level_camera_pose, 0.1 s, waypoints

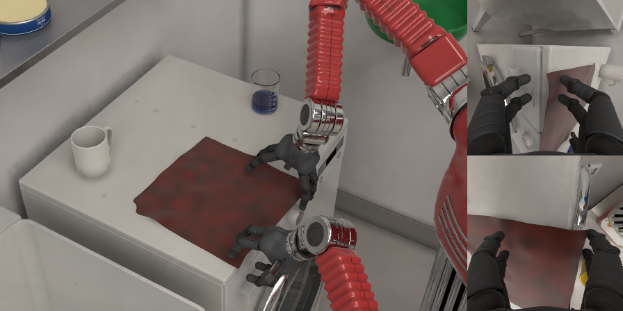R 116 1118 1153, -29 94 18, 81 34 -48, 126, tips 18 -73 147, 18 73 147, -18 74 147, -18 -73 147. L 37 1122 928, -61 71 36, -61 -70 37, 46, tips 18 31 147, 18 -31 147, -18 -31 147, -18 31 147. Camera 1973, 1 67 74, 100 -1 0
R529779538471594518581534452126t500500500i500500500m500500500r500500500 L509781482439571536439430537046t500500500i500500500m500500500r500500500

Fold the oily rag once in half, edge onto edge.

R529780538472594518581533452114t500509503i500487504m500487504r500513504 L509783482439571536440430537046i500501500r500499500
